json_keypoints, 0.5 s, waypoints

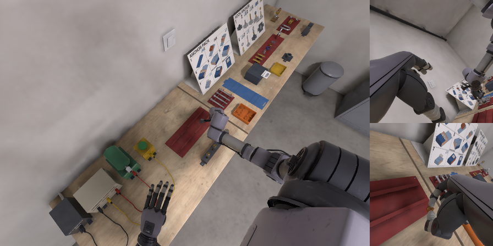R 367 -520 872, 0 -1 -100, 53 -85 1, 2, tips 15 35 108, 22 58 110, 5 45 64, -12 43 57, -28 39 52. L 275 -41 1079, 31 -85 -43, -15 40 -91, 96, tips 15 12 123, 26 -105 124, 5 -106 125, -16 -106 122, -40 -102 103. Base. Head -52 63. Camera 199 -49 1754, 28 -36 -89, -78 -62 0
{"right": {"points": [366.8, -519.2, 991.7, 361.3, -510.8, 871.7, 372.7, -529.1, 871.8], "thumb": [15.1, 34.6, 108.3], "index": [21.8, 57.6, 109.7], "middle": [5.0, 44.7, 64.4], "ring": [-11.7, 42.5, 57.4], "little": [-27.5, 39.1, 52.3]}, "left": {"points": [237.8, 60.6, 1130.2, 266.7, -18.3, 1026.7, 283.7, -64.5, 1131.7], "thumb": [15.0, 12.0, 123.1], "index": [25.9, -105.4, 124.4], "middle": [5.0, -106.2, 125.3], "ring": [-16.1, -106.3, 121.7], "little": [-39.7, -102.0, 103.2]}, "base": [0.0, 0.0, 0.000], "head": [-0.900, 1.099]}

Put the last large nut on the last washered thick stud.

{"right": {"points": [315.5, -511.3, 1048.2, 306.7, -506.7, 928.2, 325.0, -514.8, 928.2], "thumb": [15.6, 39.3, 107.0], "index": [21.8, 52.9, 107.0], "middle": [5.0, 44.8, 64.3], "ring": [-11.5, 41.7, 56.9], "little": [-27.1, 38.5, 53.1]}, "left": {"points": [237.4, 60.3, 1130.4, 266.3, -18.5, 1026.9, 283.4, -64.8, 1131.9], "thumb": [15.0, 11.9, 123.1]}}
